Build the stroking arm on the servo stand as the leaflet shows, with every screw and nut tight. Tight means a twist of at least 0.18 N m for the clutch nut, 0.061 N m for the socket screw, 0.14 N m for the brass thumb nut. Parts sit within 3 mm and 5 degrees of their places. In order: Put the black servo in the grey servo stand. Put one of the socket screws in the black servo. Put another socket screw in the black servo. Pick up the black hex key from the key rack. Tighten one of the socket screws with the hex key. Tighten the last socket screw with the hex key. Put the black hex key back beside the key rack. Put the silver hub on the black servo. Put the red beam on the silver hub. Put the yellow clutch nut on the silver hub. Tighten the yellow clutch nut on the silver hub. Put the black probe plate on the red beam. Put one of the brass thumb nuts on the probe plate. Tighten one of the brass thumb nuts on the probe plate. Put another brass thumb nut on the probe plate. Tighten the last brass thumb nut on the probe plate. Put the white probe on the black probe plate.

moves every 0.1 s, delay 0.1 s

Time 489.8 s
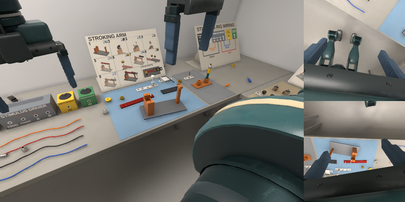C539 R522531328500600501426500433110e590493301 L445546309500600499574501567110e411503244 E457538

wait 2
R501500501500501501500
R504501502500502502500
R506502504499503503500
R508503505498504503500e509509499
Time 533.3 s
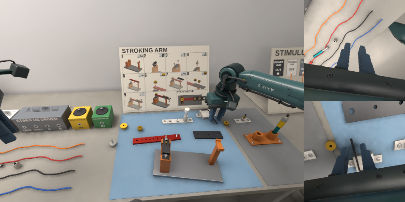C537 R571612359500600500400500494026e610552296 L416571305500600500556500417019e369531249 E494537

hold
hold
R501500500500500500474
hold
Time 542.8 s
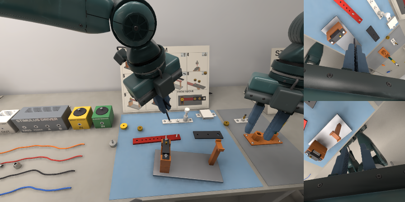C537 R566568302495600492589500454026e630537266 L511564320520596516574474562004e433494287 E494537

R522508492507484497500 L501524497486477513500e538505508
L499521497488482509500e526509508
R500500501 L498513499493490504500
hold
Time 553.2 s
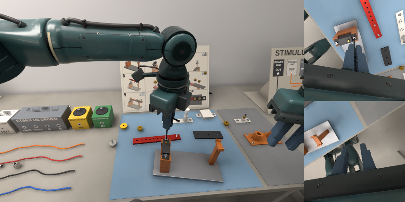C537 R575571299500600500596500472026e633540258 L511577319499600499559501581004e439518302 E494537

hold
L500502500
L500503500
L500504500
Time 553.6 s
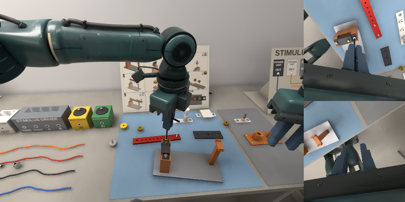C537 R575571299500600500596500472026e633540258 L512578319499600499559501581004e439519303 E494537

L500505500
L500504500
hold
hold
L500503500500522500500
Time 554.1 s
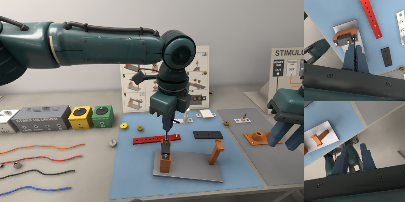C537 R575571299500600500596500472026e633540258 L512579319499600500559501581004e439519303 E494537

L500503500500545500500
L500503500499555500500e499510503
L500503500499556500500
L500503500500556500500
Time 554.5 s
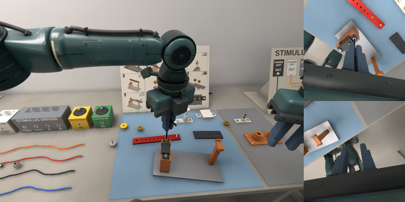C537 R575571299500600500596500472026e633540258 L512579319499600500595501532004e439523304 E494537

L500503500500556500500
L500502501499556500500e499508502
L500502501499556500500
L500502500500556500500
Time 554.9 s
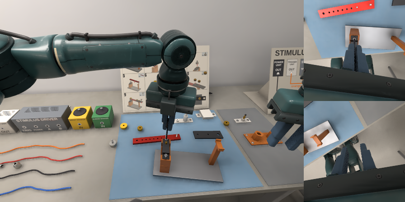C537 R575571299500600500596500472026e633540258 L511579319499600499588501453004e439527305 E494537

L500502500500556500500
L500502500500556500500e500508502
L500502500499556500500
L500502501499556500500e499506501
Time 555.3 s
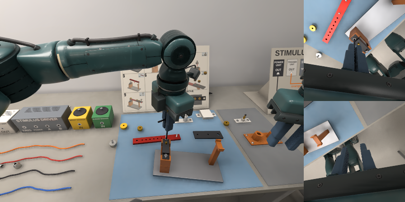C537 R575571299500600500596500472026e633540258 L511579319499600500527500404004e439530306 E494537

L500502500500556500500
L500502500500556499500
L500502500500556499500
L500502500500556500500e501506501
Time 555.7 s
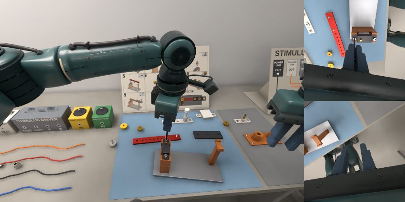C537 R575571299500600500596500472026e633540258 L511579319499600500458499409004e439532306 E494537

L500502500500556500500
L500502500500556500500e502504501
L500502500499556500500
L500502500500556500500
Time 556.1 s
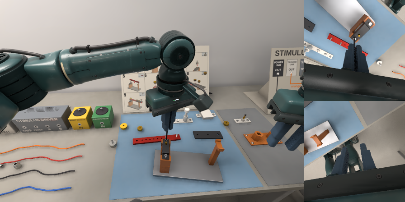C537 R575571299500600500596500472026e633540258 L511579319499600500402499478004e439535307 E494537

L500502500500556500500e499503500
L500502500500556500500
L500502500499556500500
L500502500499556500500
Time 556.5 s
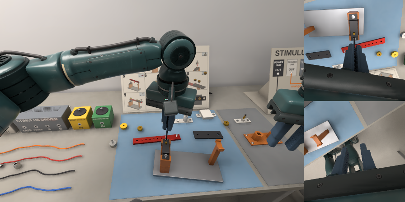C537 R575571299500600500596500472026e633540258 L511579319499600500417499555004e440536307 E494537

L500502500499553499500
L500502500500534499500
L500502500500513500500
hold
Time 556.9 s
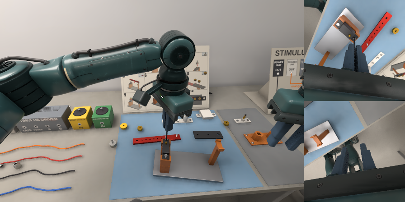C537 R575571299500600500596500472026e633540258 L512579319499600500463500593004e440538307 E494537

hold
L500499500500498500500e500497500
L500496500500492500500e498493499
L500495500500474500500
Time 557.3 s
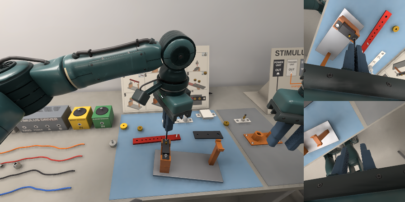C537 R575571299500600500596500472026e633540258 L512579319499600500462500593004e440538307 E494537

L500497500500456500500
L500498501500448500500
L500499501500446500500e498494499
L500499500500445500500
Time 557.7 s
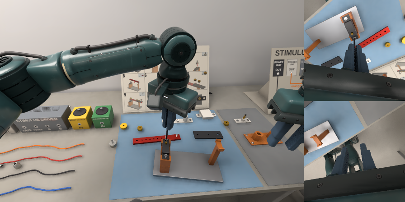C537 R575571299500600500596500472026e633540258 L512578319499600499414499551004e440535307 E494537

L500498500500445500500
L500499500500445500500
L500499500500445501500e500494499
L500499500500446501500
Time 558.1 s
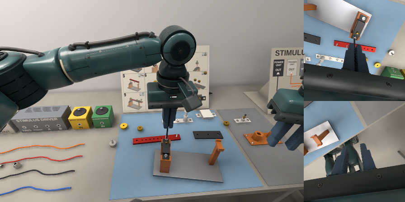C537 R575571299500600500596500472026e633540258 L512577319499600499404499473004e439533306 E494537

L500499500500446500500e500493499
L500500500500445500500
L499500500500445500500e498491498
L500500500500445500500
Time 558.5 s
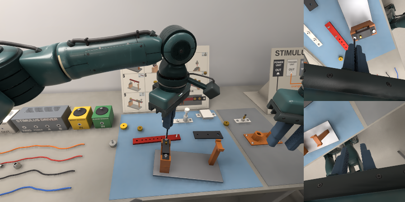C537 R575571299500600500596500472026e633540258 L512577319499600499452499412004e439530306 E494537

L500499500500445500500
L500500500500445500500
L500500500500445500500e500491498
L500500499500445500500
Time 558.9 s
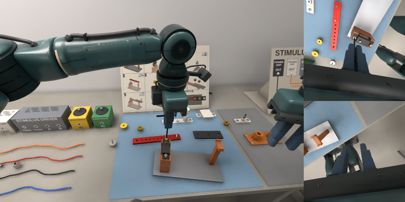C537 R575571299500600500596500472026e633540258 L511577319499600500530500405004e439527305 E494537

L500500499500445500500
L500500500500446500500
L500500500500446500500e500489497
L500501500500445500500
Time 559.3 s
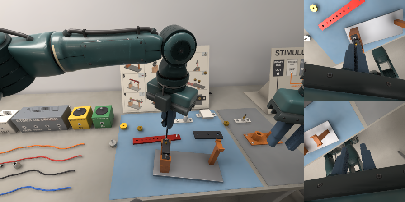C537 R575571299500600500596500472026e633540258 L511577319499600500589501455004e439523304 E494537

L500501500500445500500
L500501500500445500500
L500500500500445500500e501488496
L500500500500445500500
